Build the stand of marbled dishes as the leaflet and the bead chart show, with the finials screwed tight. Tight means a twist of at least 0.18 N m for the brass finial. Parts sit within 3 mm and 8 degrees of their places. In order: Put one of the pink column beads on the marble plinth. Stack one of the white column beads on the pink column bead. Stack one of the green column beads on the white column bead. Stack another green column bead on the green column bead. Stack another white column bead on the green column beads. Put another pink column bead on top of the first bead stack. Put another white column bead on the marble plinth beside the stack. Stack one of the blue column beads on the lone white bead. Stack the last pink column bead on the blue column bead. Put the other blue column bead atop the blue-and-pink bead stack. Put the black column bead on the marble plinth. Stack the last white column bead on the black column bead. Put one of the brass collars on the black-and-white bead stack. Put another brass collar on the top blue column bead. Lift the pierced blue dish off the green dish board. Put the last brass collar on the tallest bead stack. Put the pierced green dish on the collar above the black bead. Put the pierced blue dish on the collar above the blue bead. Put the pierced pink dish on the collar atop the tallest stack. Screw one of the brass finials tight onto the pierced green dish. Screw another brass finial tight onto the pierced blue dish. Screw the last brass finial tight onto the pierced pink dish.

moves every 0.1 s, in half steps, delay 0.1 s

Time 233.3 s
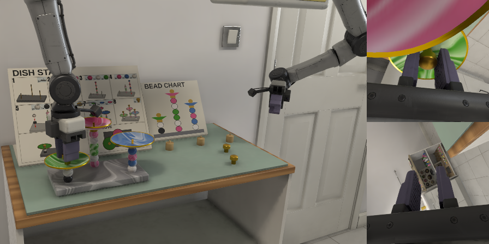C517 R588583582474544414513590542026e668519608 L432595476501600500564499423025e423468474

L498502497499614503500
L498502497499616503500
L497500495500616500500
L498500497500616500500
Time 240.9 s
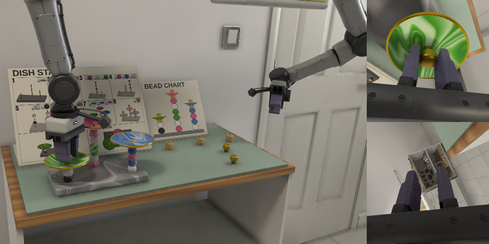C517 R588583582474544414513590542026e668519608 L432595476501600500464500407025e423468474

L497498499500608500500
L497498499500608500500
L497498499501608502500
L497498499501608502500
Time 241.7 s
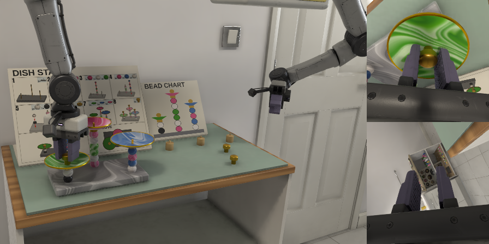C517 R588583582474544414513590542026e668519608 L432595476500600500406500535025e422468474

L497498499500568500508
L497498499500532500500
hold
hold
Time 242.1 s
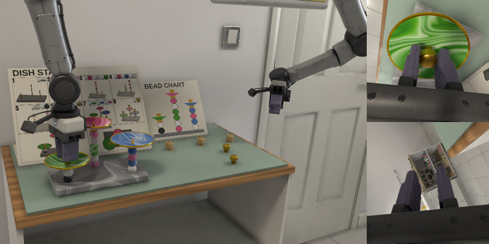C517 R588583582474544414513590541026e668519608 L432595475500600500435500576028e422468474

hold
hold
hold
L500500500500456500500
L500500500500412500500
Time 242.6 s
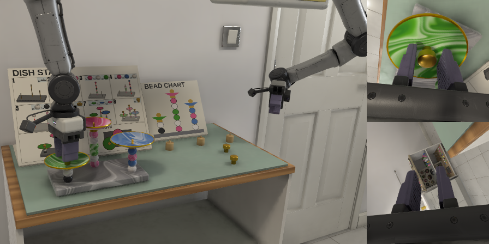C517 R588583582474544414513590541026e668519608 L432595475500600500435500576033e422467474

L500500500498392501500
L500500500498392501500
L500500500500390500500
L500500500500390500500
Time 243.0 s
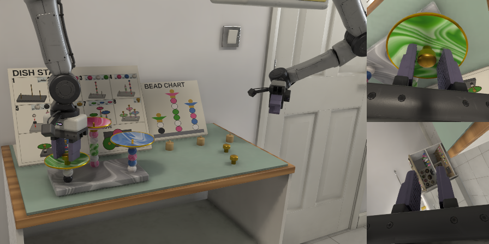C517 R588583582474544414513590542026e668519608 L432595476500600499402500518033e422468474

L500500500500390500500
L500500500500390500500
L500500500500390500500
L500500500500390500500
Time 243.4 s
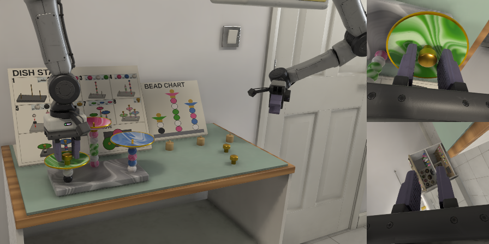C517 R588583582474544414513590542026e668519608 L432595476501600499418500442033e423468474

L500500500498392501500
L501500497498392501500
L500500500500390500500
L500500500500390500500
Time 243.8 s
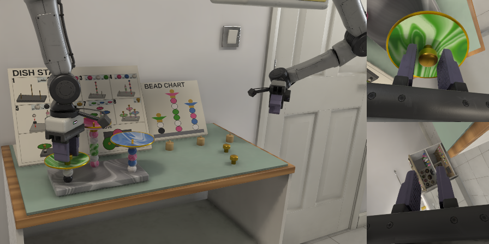C517 R588583582474544414513590542026e668519608 L431595476501600499483499401033e423468473

L500500500500390500500
L502500499500390500500
L500498500500390500500
L500498500500390500500
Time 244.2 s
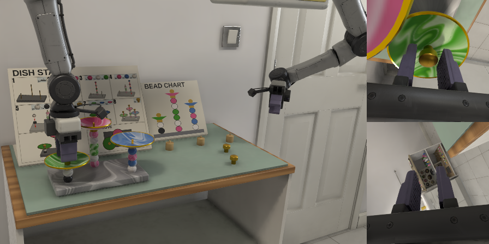C517 R588583582474544414513590542026e668519608 L431595476501600500550499414033e423468473

L500500500500390500500
L500502500500392500500
L500500500500390500500
L498498501500390500500
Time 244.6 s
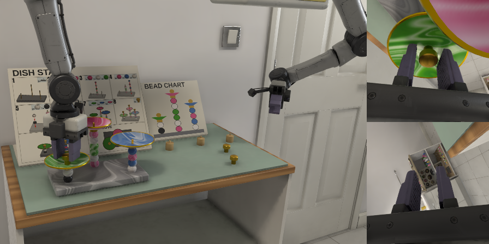C517 R588583582474544414513590541026e668519608 L431595476501600501599499484033e423467473

L499500498500390500500
L499500498500390500500
L500500500500390500500
L498500501500390500500
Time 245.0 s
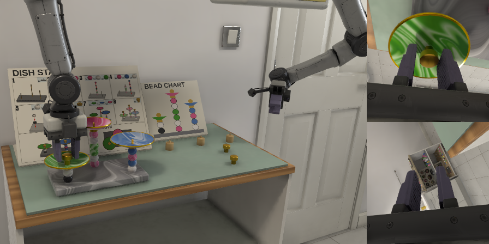C517 R588583582474544414513590541026e668519608 L431595475500600501581499559033e423467473

L498500501500390500500
L500500500500398500467
L500500500500432500500
L502502499500468500500
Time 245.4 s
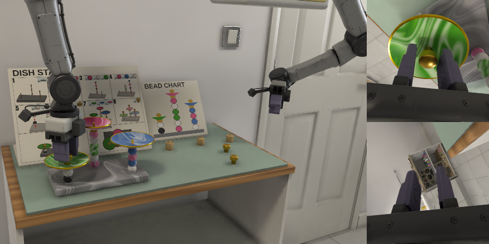C517 R588583582474544414513590541026e668519608 L431595475499600500516500599033e423467472

hold
hold
R500500500
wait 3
L500502500500544500500
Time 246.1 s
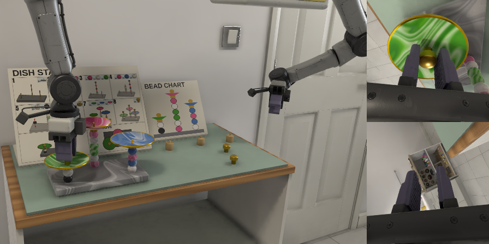C517 R587583582474544414513590541026e668519608 L431595475499600500502500600025e423467472

L501500502500588500500
L503500501500608500500
L503500501500610500500
L503500501500608500500
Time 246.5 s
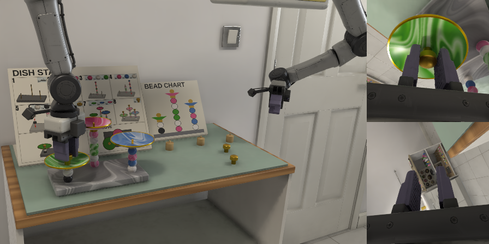C517 R587583582474544414513590542026e668519608 L431595476500600501549500587025e423467472

L503500501499608498500
L502500499500608500500
L502500499500610500500
L502500499500608500500
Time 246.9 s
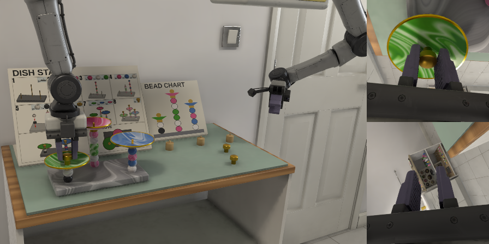C517 R588583582474544414513590542026e668519608 L431595476500600501596500528025e423467473

L502500499498608501500
L503500498498610501500
L503500498500608500500
L502500496500608500500
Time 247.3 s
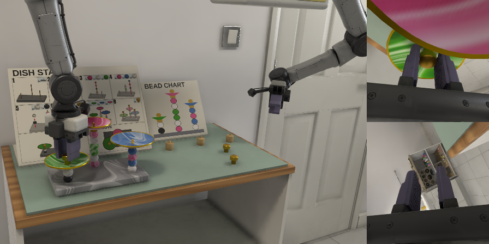C517 R588583582474544414513590542026e668519609 L432595476500600500588500452025e423468473

L501500497500608500500
L501500497500610500500
L501500497500610500500
L501500497500608500500
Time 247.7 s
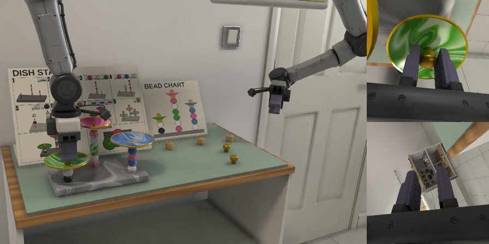C517 R588583582474544414513590542026e668519609 L432595476500600500529500404024e423468473

L500500496500608500500
L500500496500608500500
L498500497500608500500
L498500497500608500500
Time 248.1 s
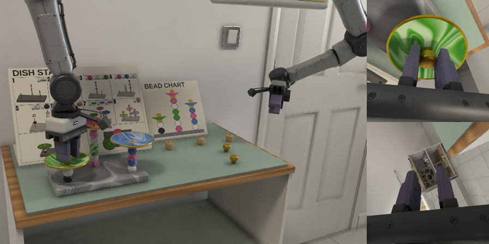C517 R588583582474544414513590542026e668519608 L432595475500600500453500412024e423468473

L498500497500610500500
L499500498500610500500
L497500499500608500500
L497500499500608500500
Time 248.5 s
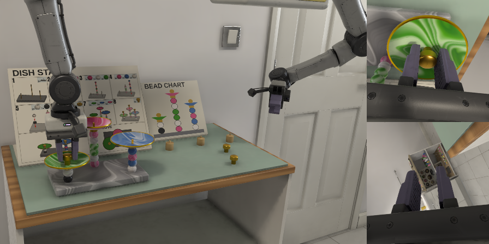C517 R588583582474544414513590542026e668519608 L432595475500600500404500471024e423468473

L497500499500608500500
L497500499500608500500
L498500501500602500515
L500500500500570500509
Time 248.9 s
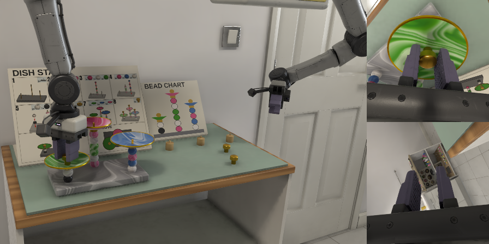C517 R588583582474544414513590542026e668519608 L432595475500600500411500546024e423468474

L500500500500532500500
hold
hold
hold
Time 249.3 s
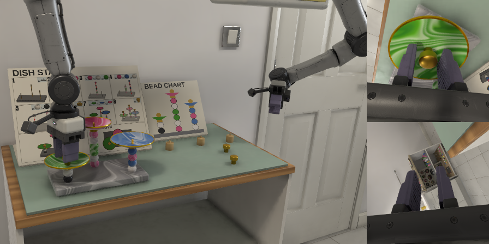C517 R588583582474544414513590541026e668519608 L432595475500600500431500572038e423468474

hold
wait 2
L500500500500458500500
L500500500500414500500
L500500500500394500500
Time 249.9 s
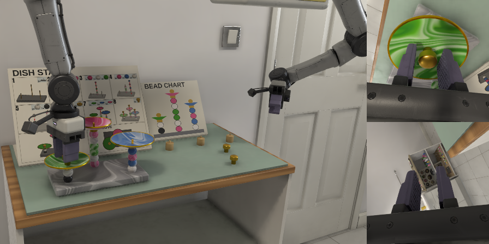C517 R588583582474544414513590541026e668519608 L432595475500600500423500564034e423468474

L500500500500392500500
L500500500500392500500
L500500500500390500500
L500500500498392501500
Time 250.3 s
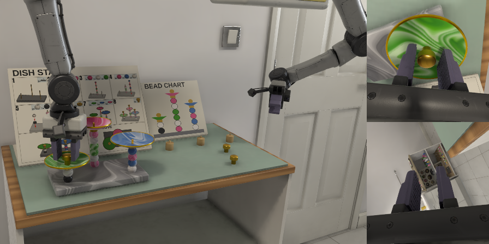C517 R588583582474544414513590542026e668519608 L432595475500600500400500493034e423468473

L500500500498392501500
L501500502500392500500
L502500499500392500500
L500500500500392500500
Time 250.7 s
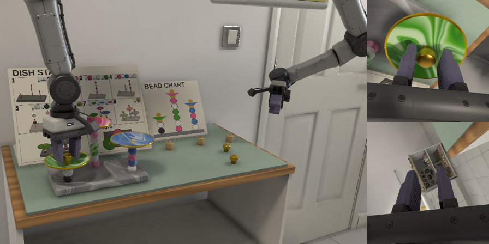C517 R588583582474544414513590542026e668519608 L432595475500600499435499424034e423468473

L500500500500392500500
L500500500500392500500
L499500498500392500500
L500500500500392500500
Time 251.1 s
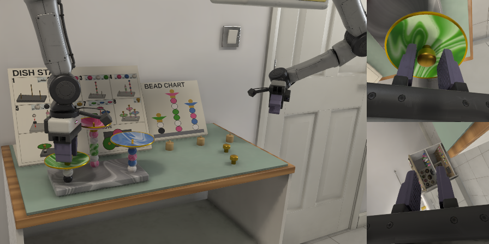C517 R588583582474544414513590541026e668519608 L431595475501600499506499400034e423468473

L500500500500392500500
L501500502500392500500
L500500500500392500500
L500500500500392500500
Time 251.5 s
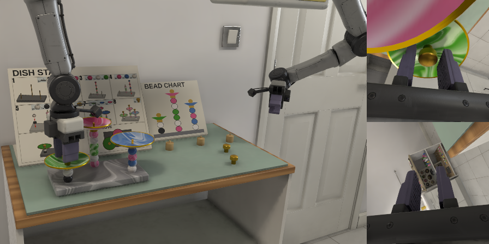C517 R588583582474544414513590541026e668519608 L431595475501600500575499434034e423468473

L500502500500392500500
L500502500500392500500
L500500500500392500500
L500500500500392500500
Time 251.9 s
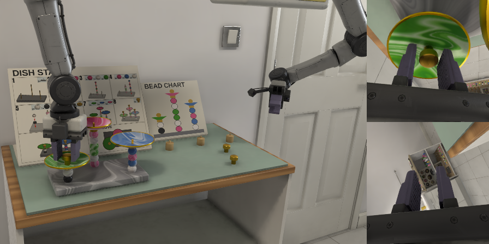C517 R588583582474544414513590541026e668519608 L431595475501600501600499505034e423468472

L500500500500392500500
L502500499500392500500
L502500499500392500500
L500500500500392500500
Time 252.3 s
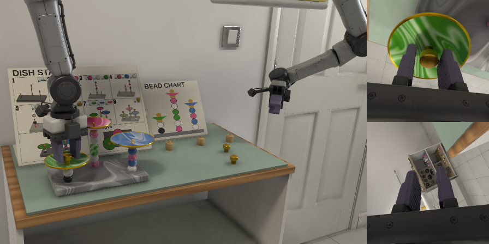C517 R588583582474544414513590541026e668519608 L431595475500600501567499574034e424468472

L500500500500398500467
L500500500500432500500
L501500502500470500500
L501500502500492500500
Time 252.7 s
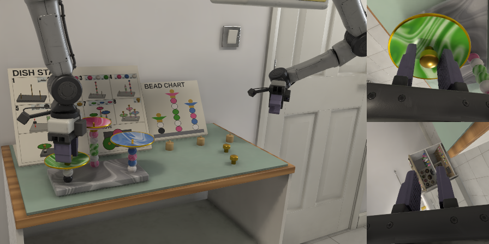C517 R588583582474544414513590541026e668519608 L432595475499600500507500600033e424468471

hold
hold
hold
hold
L501500497500544500500
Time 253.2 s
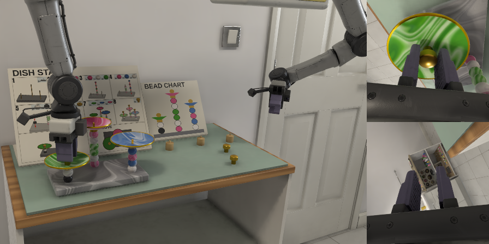C517 R588583582474544414513590542026e668519608 L432595475499600501503499600025e424468471

L501500497500586500500
L501500497500606500500
L498500497500608500500
L498500497500610500500
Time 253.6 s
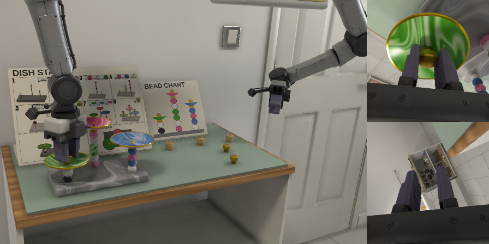C517 R588583582474544414513590542026e668519608 L432595475500600501549499587025e424468471

L498500497500610500500
L498498497498610501500
L498498497498608501500
L498498497498608501500
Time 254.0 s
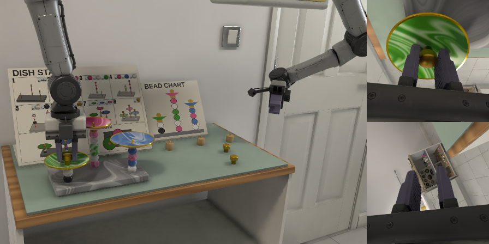C517 R588583582474544414513590542026e668519608 L431595475500600501598499518025e424468472

L498498497498610501500
L498498497498610501500
L498498497498608501500
L498498497500608500500
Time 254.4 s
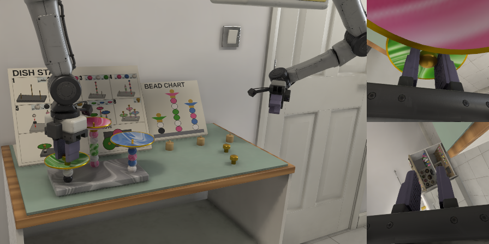C517 R588583582474544414513590542026e668519608 L432595476501600500583499444025e423468472

L498498497500608500500
L498498497498608501500
L499498498499610503500
L499498498501610502500
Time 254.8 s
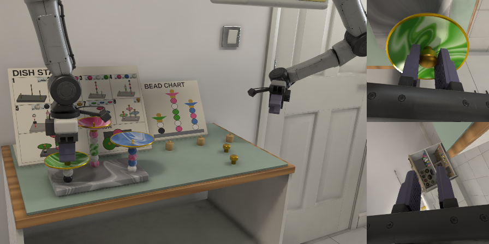C517 R588583582474544414513590542026e668519609 L432595476501600500521499402025e423468473

L498498497500608500500
L498498497500608500500
L498498497500608500500
L498498497500608500500
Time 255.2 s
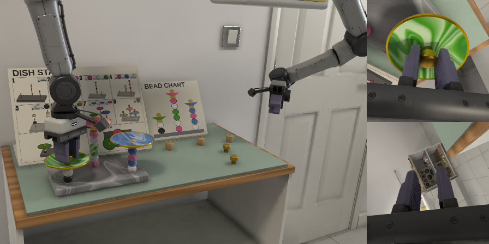C517 R588583582474544414513590542026e668519609 L432595476500600500446500416025e423468473

L499500498498608501500
L499498498498610501500
L500500500500496500500
hold
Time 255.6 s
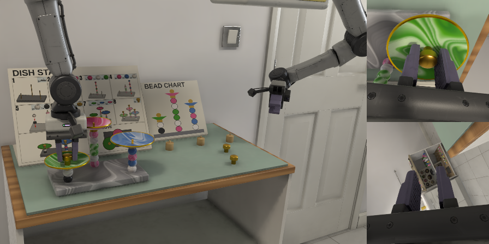C517 R588583582474544414513590542026e668519608 L432595475500600499405499468025e423468473

hold
hold
hold
L500500500500516500500
L500500500500532500500
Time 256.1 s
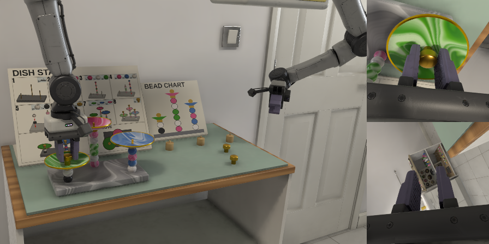C517 R588583582474544414513590541026e668519608 L432595476500600500414500449025e423468473

L500500500500538500500
L500500500500536500500
L500500500500532500500
L500500500500528500500
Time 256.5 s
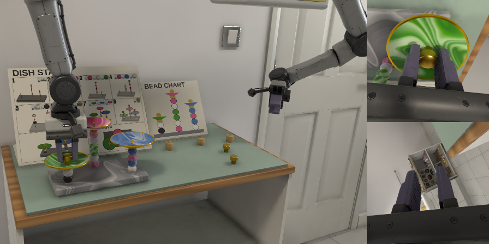C517 R588583582474544414513590541026e668519608 L432595475500600500405500469025e423468473

L500500500500520500500
L500500500500512500500
L500500500500506500500
hold
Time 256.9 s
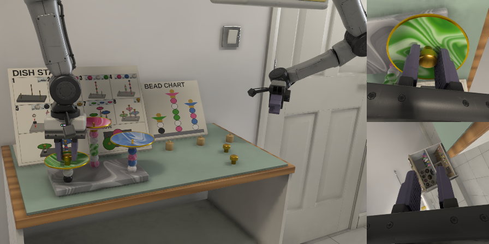C517 R588583582474544414513590541026e668519608 L432595475500600500401500483025e423468473

hold
L500500500500518500500
L500500500500534500500
L500500500500538500500
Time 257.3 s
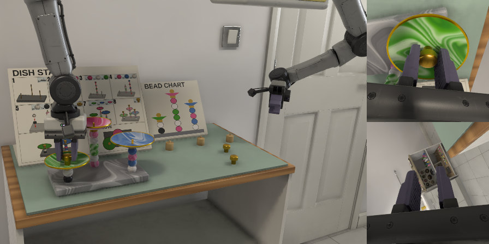C517 R588583582474544414513590541026e668519608 L432595475500600500401500488025e423468473

L500500500500536500500
L500502500500532500500
L500502500500528500500
L500502500500520500500
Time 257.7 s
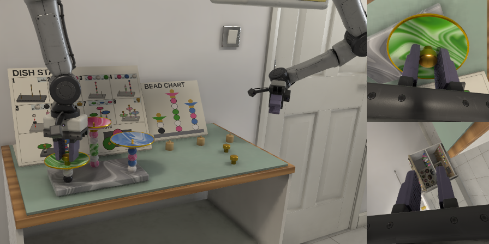C517 R588583582474544414513590541026e668519608 L432595475500600500401500513025e423468473

L500502500500512500500
L500502500500506500500
hold
hold
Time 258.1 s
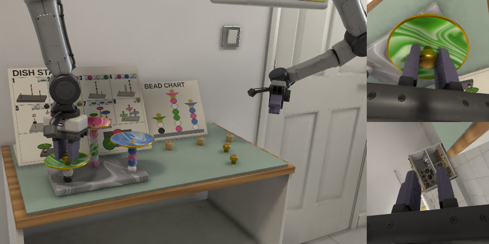C517 R588583582474544414513590541026e668519608 L432595475500600500403500523025e423468473

L500502500500516500500
L500500500500532500500
L500500500500538500500
L500500500500536500500
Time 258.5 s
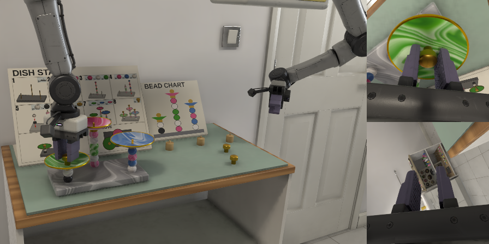C517 R588583582474544414513590541026e668519608 L432595475500600500406500533025e423468473

L500500500500532500500
L500500500500528500500
L500500500500520500500
L500502500500512500500
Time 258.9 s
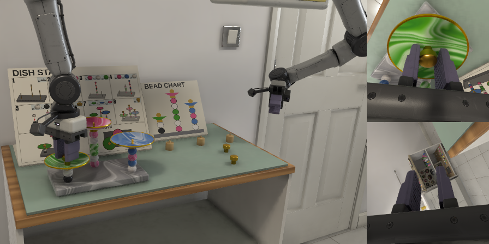C517 R588583582474544414513590541026e668519608 L432595475499600500416500554025e423468473

L500502500500506500500
hold
hold
L500502500500502500515
L500502500500502500509
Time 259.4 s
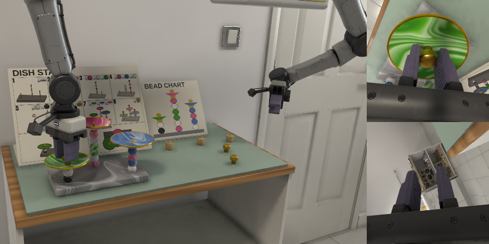C517 R588583582474544414513590541026e668519608 L432595475500600500419500558024e423468473

hold
hold
hold
hold
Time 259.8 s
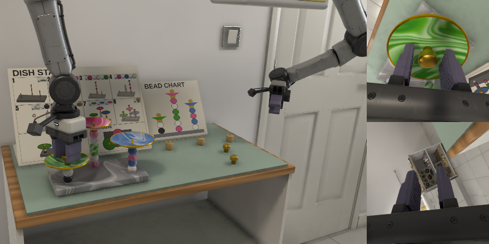C517 R588583582474544414513590541026e668519608 L432595475500600500419500559035e423468473

hold
hold
L500500500500476500500
L500502500500434500500
L500502500500404500500
